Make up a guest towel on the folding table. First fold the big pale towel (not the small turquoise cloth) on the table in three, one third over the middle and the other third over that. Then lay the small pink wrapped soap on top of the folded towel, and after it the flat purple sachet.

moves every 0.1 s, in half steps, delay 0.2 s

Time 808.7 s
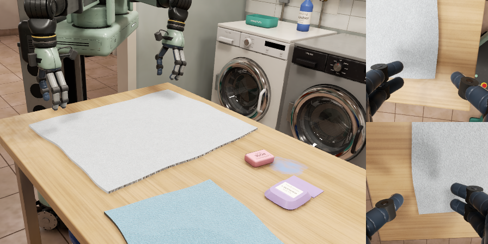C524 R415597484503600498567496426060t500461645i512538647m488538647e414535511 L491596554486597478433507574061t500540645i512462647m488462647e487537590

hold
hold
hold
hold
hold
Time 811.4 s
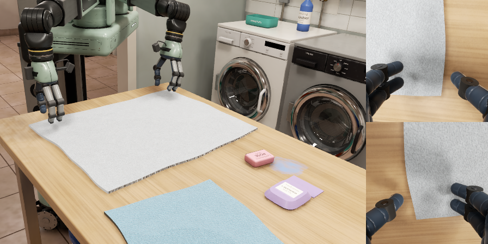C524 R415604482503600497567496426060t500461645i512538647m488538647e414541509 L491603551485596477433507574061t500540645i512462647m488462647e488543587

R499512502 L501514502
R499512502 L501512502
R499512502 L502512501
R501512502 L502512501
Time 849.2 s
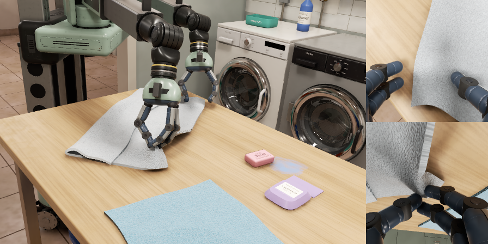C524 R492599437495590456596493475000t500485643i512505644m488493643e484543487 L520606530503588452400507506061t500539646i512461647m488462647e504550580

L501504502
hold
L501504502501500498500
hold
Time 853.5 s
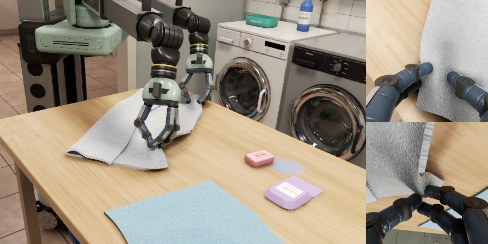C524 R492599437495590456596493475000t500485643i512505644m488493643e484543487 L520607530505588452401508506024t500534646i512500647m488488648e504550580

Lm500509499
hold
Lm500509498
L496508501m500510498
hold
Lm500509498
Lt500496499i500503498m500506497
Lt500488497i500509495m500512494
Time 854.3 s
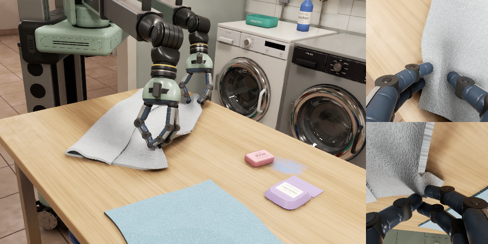C524 R492599437495590456596493475000t500485643i512505644m488493643e484543487 L520606530505588452401508506022t500534646i512500647m488492648e504550580

Lt500480495i500514493m500517492
L499506502t500480494i500513493m500517492
L501504502t500484495m500512494
L501504502t500484495m500511495
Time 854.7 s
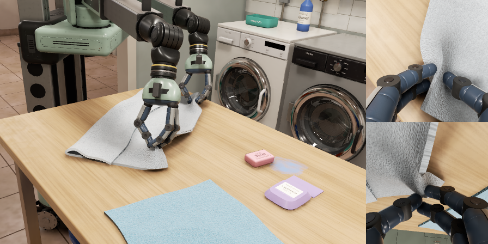C524 R492599437495590456596493475000t500485643i512505644m488493643e483543487 L520607529504588452400507506004t500525643i512506643m488502643e504551580

hold
L502506501m500511495
hold
Lm500511494
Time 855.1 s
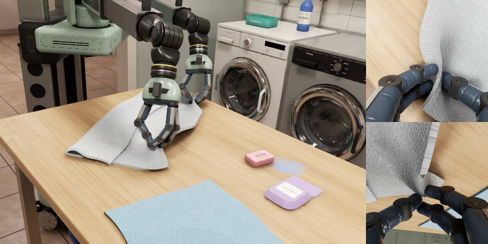C524 R492599437495590456596493475000t500485643i512505644m488493643e484543487 L520607529504588452400507506003t500525643i512506644m488503644e504551580

L501506502501500498500
hold
L500508500
L502508501501500498500
L501506502501500496500
L501506502499500496500
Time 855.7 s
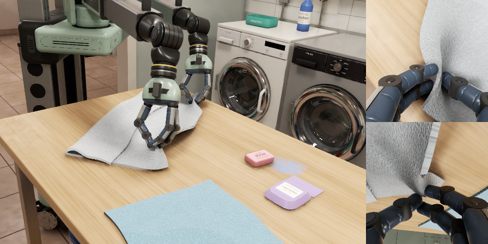C524 R492599437495590456596493475000t500485643i512505644m488493643e484543487 L520607529504588452400508506003t500525643i512506644m488503644e503551579

L501508502499500496500
L501508502499500496500
hold
L502508501501500496500
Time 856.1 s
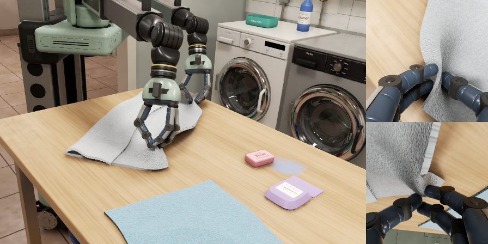C524 R492599437495590456596493475000t500485643i512505644m488493643e484543487 L520607529506588452401510506003t500524643i512506644m488503644e502551580

L502506501502500494500
L501506502500500494500
L501508502500500494500
L502508501500500494500
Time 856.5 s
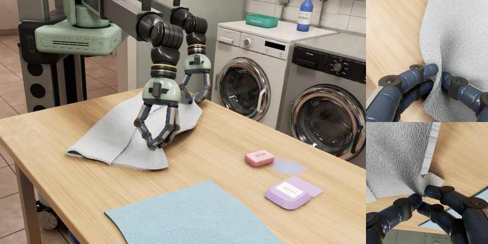C524 R492599437495590456596493475000t500485643i512505644m488493643e484543487 L519607529508588452401512506003t500524643i512506644m488503644e501551580

L502508501500500494500
L501508502500500494500
L501508502500500494500
L503508503500500494500
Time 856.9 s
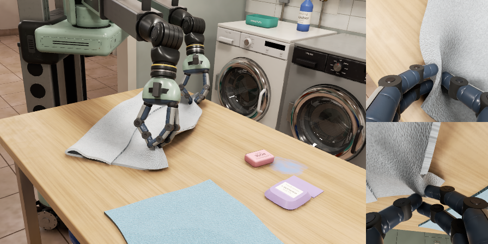C524 R492599437495590456596493475000t500485643i512505644m488493643e484543487 L519607529510587452401515506003t500524643i512506644m488503644e500551580

hold
L504508501
hold
hold
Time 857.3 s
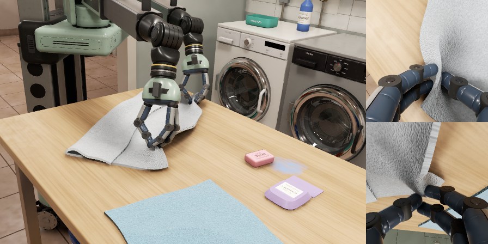C524 R492599437495590456596493475000t500485643i512505644m488493643e484543487 L519607529512587452402517506003t500524643i512506644m488503644e499551580

R497492503501500498500 L501496504502500501500
R490484505501500496500 L496482507503502503500
R476470509504498493500 L485460514505504506500
R460458513505498489500 L473440521503508505500t500484495
R442452518507498483500 L458434527502508499500t500490497i500506497m500507497
R431452521506498481500 L448442528500510492500t500496499i500501499m500503499
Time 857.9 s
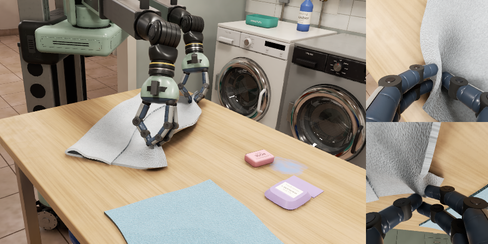C524 R490596438497590457596491475000t500485643i512505644m488493643e479539487 L518604530510588453401515507003t500524644i512506644m488503644e499547581

R423456520505498478500 L441454528498508485500
R418464523504498474500 L437464529498508480500
R413476524504498472500 L435474528497508474500t500495499
R409490524504496468500 L431484527499508470500
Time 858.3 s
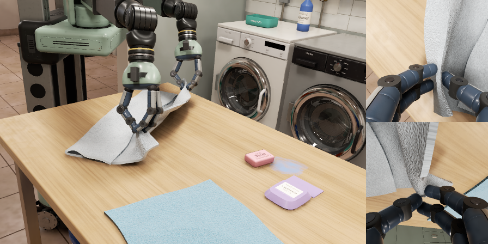C524 R479590441507591460595482476000t500485643i512505644m488493643e464533489 L510595535511587453403519512004t500525644i512505644m488502645e489540586

R409506524502496465500 L432498525499508468500
R413522524503496463500t500503499i500497499m500498499 L432510523497508468500
R422536522502496465500t500499503i500501503m500507504 L437520521492508470500i500503499m500504498
R445532515501498475500i500501503m500511503 L455518516494506479500
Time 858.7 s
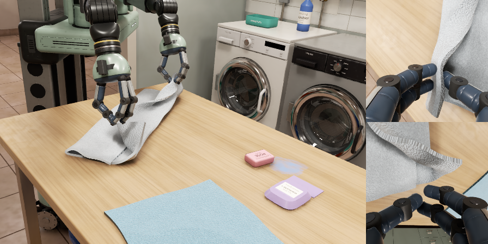C524 R466589445524589462591466477000t500486643i512504644m488493643e443535493 L500593538523584451408535516004t500524644i512504644m488502645e473541592

R470520510t500500502i500501502 L476512509
Rt500503501m500506501 Lt500495499
Rt500505500 L499502502499500498500
Rt500505500
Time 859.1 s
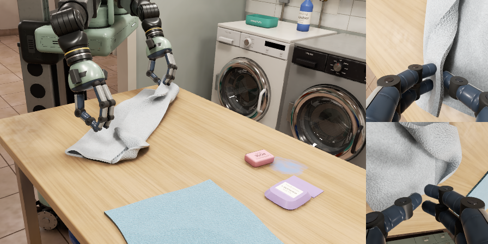C524 R457593447536586463586454477001t500485645i512505647m488503646e432540494 L493596540531580448412545518004t500524644i512504644m488502645e465545596

Rt500505500 Lm500505498
Rt500505500 L501498502
Rt500502499i500498499m500498499
Rt500508496i500493497m500493497
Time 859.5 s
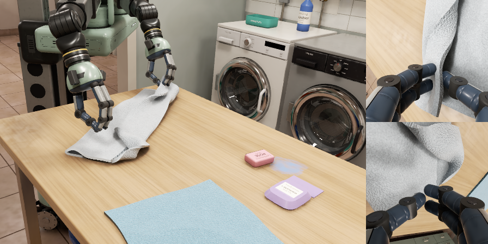C524 R457593447536586463586454477000t500491645i512504646m488504646e432540494 L493596540531579448413546517004t500524644i512504645m488502645e465545596

R505496504502514499500t500502498i500498499m500499499
R513494506504532499500t500487501i500515501m500515501
R524492510509558499500t500476501i500527501m500530501
R533490510513578498500t500471501i500531501m500526501
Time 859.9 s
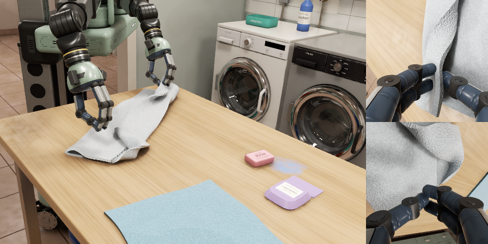C524 R458593447534586462584454472000t500491644i512505646m488505646e433540495 L493596540531579448413546517004t500524644i512504645m488503645e465545596

R538490512516594496500t500480500m500521500
R540488512514600494500
R540490512515604492500
R541490510513604491500
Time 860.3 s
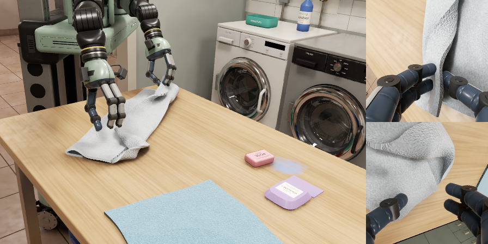C524 R462592448517589457561457434053t500464646i512534647m488533647e446537499 L493596540531579448413546517004t500524644i512504645m488503645e465545596

R541492510512606489500
R541494510510606486500m500501500
R541496510509606486500
R541496510507606485500
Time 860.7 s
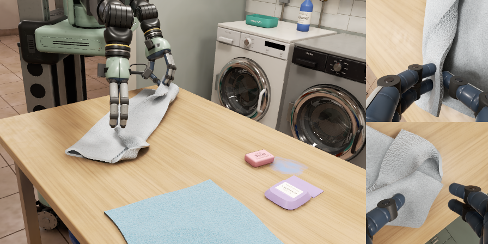C524 R468592450498592460513461409056t500463645i512536647m488535647e461535498 L493596540531579448413546517004t500524644i512504645m488503645e465545596

R539500510503604484500
R539502510501604484500
R538506512499604483500
R538508512497606482500
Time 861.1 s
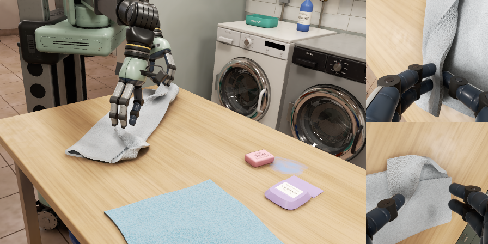C524 R474592451485593468458464416056t500463645i512536647m488536647e473535494 L493596540531579448413546517004t500524644i512504645m488503645e465545596

R538514512493606483500
R538520512490604484500
R533522510491592487500
R527520508493576489500
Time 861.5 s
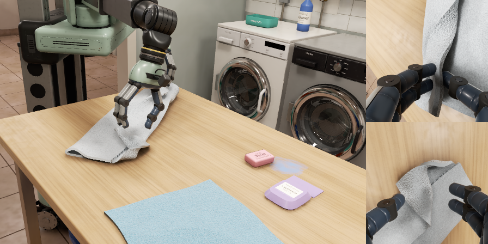C524 R480594453478594476417469454056t500463645i512536647m488536647e482536490 L493596540531579448413546517004t500524644i512504645m488503645e465545596

R519514506494552494500
R511506504495530496500
hold
hold
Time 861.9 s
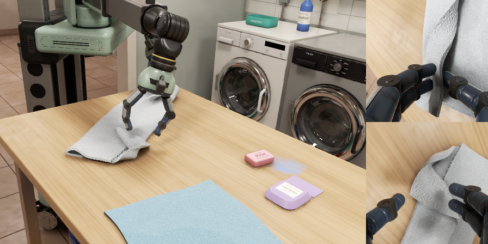C524 R483597454475595481405472486056t500463645i512536647m488536647e487539488 L493596540531579448413546517004t500524644i512504645m488503645e465545596

hold
hold
R498508501502500501500t500502500i500498500m500498500
R496520501t500505499i500496499m500496499
R494528500502500499500t500501500i500499500m500499500
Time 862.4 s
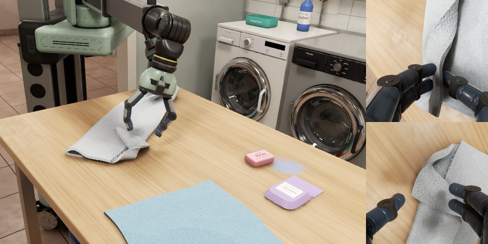C524 R483597454475595481405472488056t500463645i512536647m488536647e487539488 L493596540531579448413546517004t500524644i512504645m488503645e465545596

R492532500t500509499i500493499m500493499
R492532500502502499500t500500501i500500501m500500501
R492532500t500499500i500501500m500501500
R494526500
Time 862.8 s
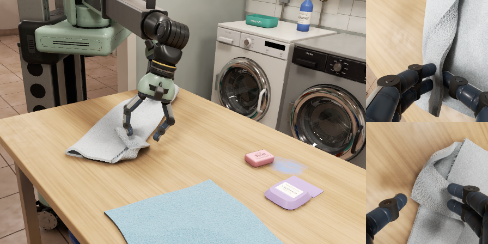C524 R482602454475595482405472488046t500469645i512531646m488531646e486543487 L493596540531579448413546517004t500524644i512504645m488503645e465545596

R496518501t500498500i500501500
R498510501
hold
hold
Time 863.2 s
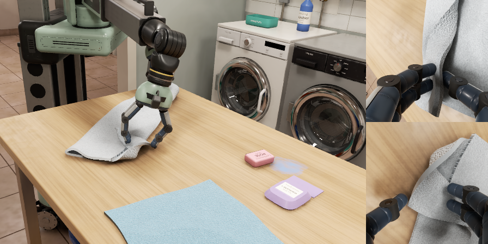C524 R481606454475595483404473488050t500466645i512533647m488533646e485546486 L493596541531579448413546517004t500524644i512504645m488503645e465545596

Rt500504501i500495500m500496501
hold
R498506501t500504500i500495500m500495500
Rt500505500i500495500m500494500
Rt500505500i500495500m500494499
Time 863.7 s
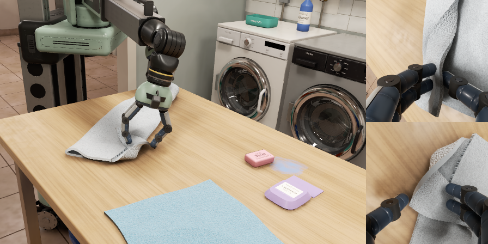C524 R482606454476595483404474488044t500469645i512530647m488532647e485546486 L493596541531579448413546517004t500524644i512504645m488503645e465546596

Ri500495500m500494500
Rt500504501i500495500m500494500
Rt500504501i500495500
Rt500504500i500495500m500493499
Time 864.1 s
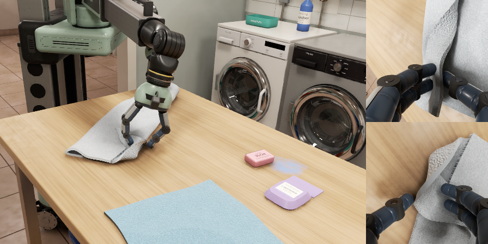C524 R481606454475595483404473489035t500475645i512524647m488529647e485546486 L493596540531579448413546517004t500524644i512504645m488503645e465545596

Rt500505500i500495500m500493499
Rt500506500i500495500m500498499
Ri500495500
Rt500505500i500495500
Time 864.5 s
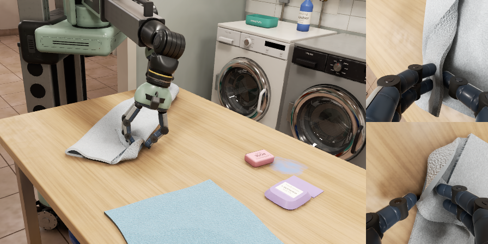C524 R481606454475595483405473489026t500480646i512518647m488528647e485546486 L493596540531579448413546517004t500524644i512504645m488503645e465545596

Rt500506500i500494500m500499500
Ri500494500m500499500
Rt500506500i500494500
Rt500506500i500493500
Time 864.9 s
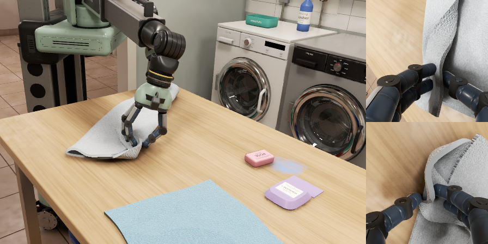C524 R481607454474595483405472489018t500486646i512513647m488529647e485546486 L493596540531579448413546517004t500524644i512504645m488503645e465545596

Rt500506500i500493499
Rt500506500i500492499
Rt500507499i500496498
Rt500503499i500495498
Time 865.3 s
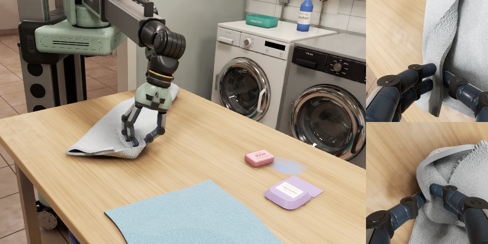C524 R481606454474595483405472489011t500492647i512510649m488529647e485546486 L493596540531579448413546517004t500524644i512504645m488503645e465545596

Rt500511495i500488495m500492499
Rt500518490i500482492m500485496
Rt500522487i500478490m500481495
hold
R503502503i500478490
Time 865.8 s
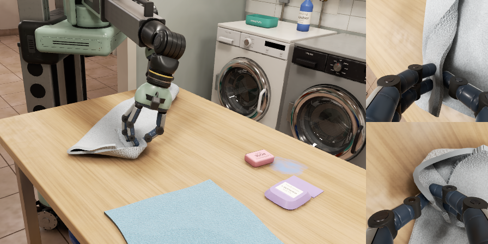C524 R481606454474595483405472489004t500496645i512510648m488524646e485546486 L493596540531579448413546517004t500524644i512504645m488503645e465545596

hold
hold
R503504503
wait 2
R503504503
hold
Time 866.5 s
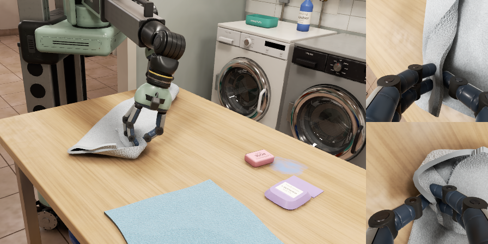C524 R481607453474595483405472489001t500497645i512509648m488520645e485547486 L493596541531579448413546517004t500524644i512504645m488503645e465545596

hold
hold
R503504503
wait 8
R501492496500498494500
R497480489499498489500
R493460475497498482500
R486444464496500478500 L499498502
R477434458494502473500t500520488i500478490 L498500501
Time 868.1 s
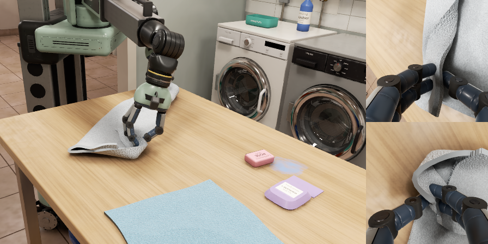C524 R481605452477596482404475488000t500497645i512509648m488518644e482544485 L493596540531579448413546517004t500524644i512504645m488503645e465545596

R469432457494504471500 L497500503
R459436456494506471500 L497500503498502499500
R452440458494510471500 L497500503
R440450463499514468500 L495502503
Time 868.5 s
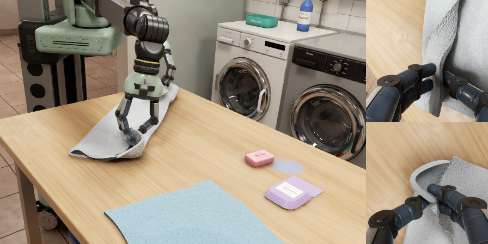C524 R478596446491598480401489490000t500497645i512509648m488518644e472535481 L493597540531579448413546517004t500524644i512504645m488503645e464546596

R429460472507516464500 L494502505498500499500
R421478486514516460500 L493504504496500501500
R417494498521516460500 L492504506
R416512508523514459500 L492504506496502501500
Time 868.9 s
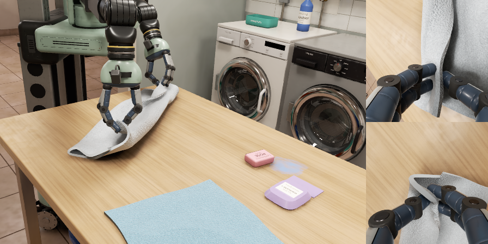C524 R468589440507598481400506497000t500497645i512508648m488517644e455530475 L492597541531579447413546517004t500524644i512504644m488502645e463546597

R421528513522514461500 L492504506t500492498i500504498m500507497
R427544520518512462500 L492504506498502499500t500490497i500506497m500508496
R437552521513512464500 L492504506498502499500t500488496i500507496m500510495
R450550520507510469500 Lt500486495i500509495m500511494
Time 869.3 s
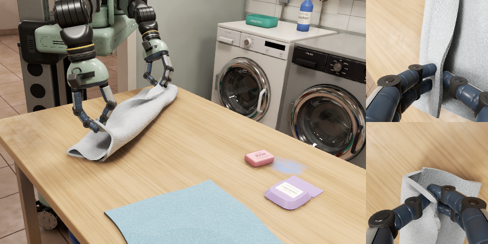C524 R456591441527596491404527507000t500497645i512508648m488517644e434534472 L490598541531578445413546517004t500524644i512505644m488502646e463548598

R462544515506508475500 L496502505t500492497i500505497m500507496
R478528510 Lt500495499i500503499m500505498
L499500502
hold
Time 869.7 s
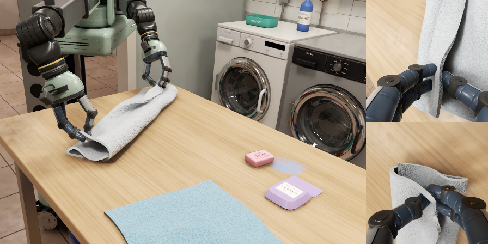C524 R448599444542591494410542513000t500497645i512508648m488517644e421543473 L489599542530577444413547517003t500524644i512505644m488503645e462548599

Lt500494498m500505497
R499498502
hold
Rt500519489 L501498502498500499500i500502498m500504497
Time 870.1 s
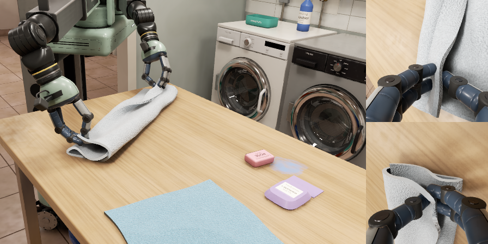C524 R447600444544590494411544514000t500497645i512508648m488517644e420544473 L489599541530577444413547517004t500524645i512505645m488503645e462549599

Rt500508494i500491495m500499500 Lt500498499i500492501m500494500
Rt500485500i500512499m500510502 Lt500506501i500476503m500476502
Rt500473501i500526499m500517503 Lt500512501i500464502m500469501
Rt500468501i500527499m500518502 Lt500512501i500472501m500475501
Rt500477500i500520499m500511501 Li500479500m500480500
Rt500489500i500509500
